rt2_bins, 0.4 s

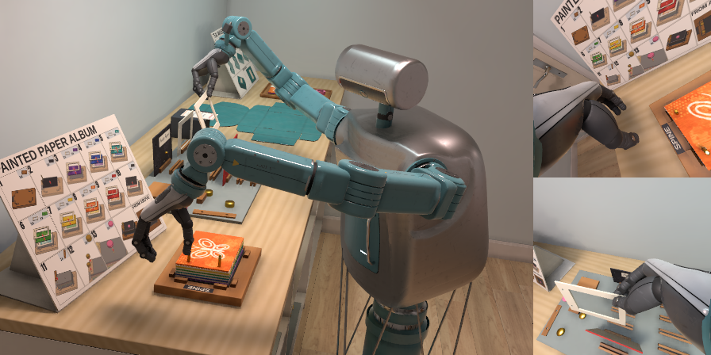R 469 -433 248, 5 68 -73, 80 -47 -37, 0, tips 15 41 123, 21 51 125, 4 53 124. L 702 260 122, -19 6 -98, -93 30 20, 50, tips 15 -14 124, 21 -79 125, 4 -79 125. Base. Camera 933 1384 717, -32 -88 -35, -95 31 9

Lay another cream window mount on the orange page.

0 140 191 117 142 161 126 255 128 128 128 128 128 128 128 128 128 128 128 128 128 128 128 122 128 128 128 128 128 128 128 128 128 128 128 128
